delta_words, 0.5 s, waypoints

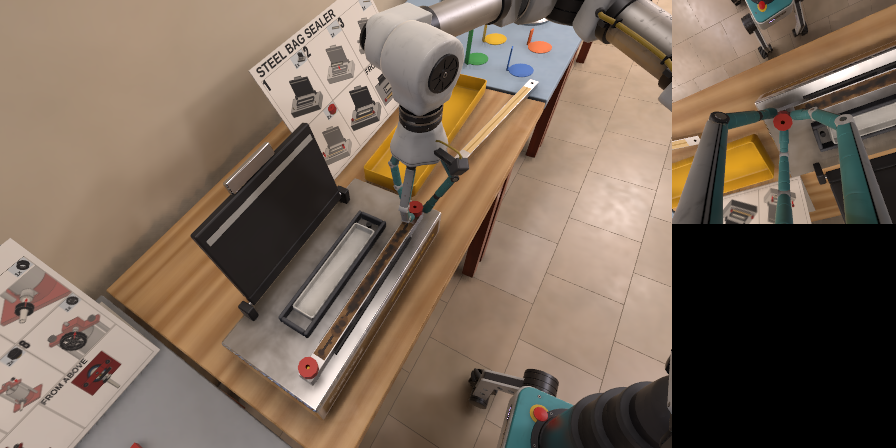R 72 568 448, 0 100 0, -100 0 -8, 25, tips 0 -18 199, 12 11 198, -19 11 200. Base. Camera 1532, -10 79 60, 99 13 0

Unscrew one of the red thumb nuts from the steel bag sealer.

R up 1 away 2 cw 46 open 13t500492500i510504500m495503500 B500500500
